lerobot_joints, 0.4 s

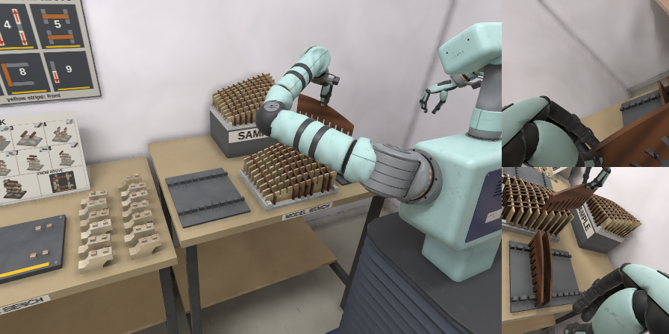R joints 27 97 10 124 134 -85 30, 394 -290 269, -1 0 -100, 77 64 0, 13, tips 13 26 105, 18 52 106, 3 52 106. L joints 91 53 -51 93 117 -83 26, 548 65 278, 4 -6 -100, -54 84 -8, 2, tips 13 -32 104, 18 -46 105, 4 -46 105. Torso joints 229. Base. Camera -328 748 658, 77 -36 -52, -40 -92 4
{"right_j1.pos": 27.1, "right_j2.pos": 97.1, "right_j3.pos": 10.0, "right_j4.pos": 123.9, "right_j5.pos": 134.0, "right_j6.pos": -84.7, "right_j7.pos": 29.8, "right_grip.pos": 16, "right_thumb_x.pos": 12.8, "right_thumb_y.pos": 26.5, "right_thumb_z.pos": 104.7, "right_index_x.pos": 17.7, "right_index_y.pos": 52.2, "right_index_z.pos": 105.9, "right_middle_x.pos": 3.1, "right_middle_y.pos": 52.0, "right_middle_z.pos": 105.5, "left_j1.pos": 91.0, "left_j2.pos": 53.5, "left_j3.pos": -50.6, "left_j4.pos": 92.6, "left_j5.pos": 116.9, "left_j6.pos": -82.5, "left_j7.pos": 26.4, "left_grip.pos": 2, "left_thumb_x.pos": 13.1, "left_thumb_y.pos": -31.8, "left_thumb_z.pos": 103.9, "left_index_x.pos": 17.9, "left_index_y.pos": -45.9, "left_index_z.pos": 105.2, "left_middle_x.pos": 3.5, "left_middle_y.pos": -46.5, "left_middle_z.pos": 105.1, "t1.pos": 228.8, "forward.pos": 0.0, "left.pos": 0.0, "turn_left.pos": 0.0}

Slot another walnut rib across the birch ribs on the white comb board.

{"right_j1.pos": 27.1, "right_j2.pos": 97.2, "right_j3.pos": 9.9, "right_j4.pos": 123.9, "right_j5.pos": 134.0, "right_j6.pos": -84.7, "right_j7.pos": 29.8, "right_grip.pos": 17, "right_thumb_x.pos": 12.8, "right_thumb_y.pos": 26.6, "right_thumb_z.pos": 104.7, "right_index_x.pos": 17.7, "right_index_y.pos": 52.2, "right_index_z.pos": 105.9, "right_middle_x.pos": 3.1, "right_middle_y.pos": 52.1, "right_middle_z.pos": 105.5, "left_j1.pos": 86.4, "left_j2.pos": 56.3, "left_j3.pos": -45.6, "left_j4.pos": 91.3, "left_j5.pos": 128.9, "left_j6.pos": -87.4, "left_j7.pos": 9.6, "left_grip.pos": 0, "left_thumb_x.pos": 13.9, "left_thumb_y.pos": -41.2, "left_thumb_z.pos": 100.5, "left_index_x.pos": 17.3, "left_index_y.pos": -39.9, "left_index_z.pos": 103.0, "left_middle_x.pos": 4.1, "left_middle_y.pos": -43.2, "left_middle_z.pos": 103.5, "t1.pos": 228.8, "forward.pos": 0.0, "left.pos": 0.0, "turn_left.pos": 0.0}
